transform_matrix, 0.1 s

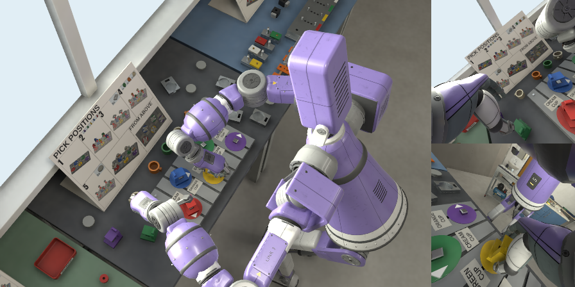R 373 125 59, 0 0 -100, -94 -35 0, 44, tips 15 17 124, 23 76 125, 6 76 125, -10 43 55. L 440 391 182, 1 0 -100, -98 18 -1, 56, tips 15 -11 125, 24 -82 126, 6 -82 125, -10 -41 66. Base. Camera 32 742 1623, 22 -40 -89, -85 -52 2
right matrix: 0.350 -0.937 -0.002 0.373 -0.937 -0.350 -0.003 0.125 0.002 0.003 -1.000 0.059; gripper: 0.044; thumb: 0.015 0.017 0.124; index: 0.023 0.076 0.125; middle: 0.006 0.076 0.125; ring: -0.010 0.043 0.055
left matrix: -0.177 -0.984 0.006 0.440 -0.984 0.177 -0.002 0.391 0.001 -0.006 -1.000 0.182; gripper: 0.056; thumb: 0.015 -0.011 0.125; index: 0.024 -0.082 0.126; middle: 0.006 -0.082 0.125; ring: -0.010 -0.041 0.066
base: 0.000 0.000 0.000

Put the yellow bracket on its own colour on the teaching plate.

right matrix: 0.353 -0.935 0.001 0.374 -0.935 -0.353 -0.007 0.125 0.006 0.002 -1.000 0.059; gripper: 0.029; thumb: 0.017 0.051 0.114; index: 0.022 0.058 0.121; middle: 0.005 0.059 0.119
left matrix: -0.177 -0.984 0.005 0.440 -0.984 0.177 -0.002 0.391 0.001 -0.006 -1.000 0.182; thumb: 0.015 -0.010 0.125; index: 0.023 -0.083 0.126
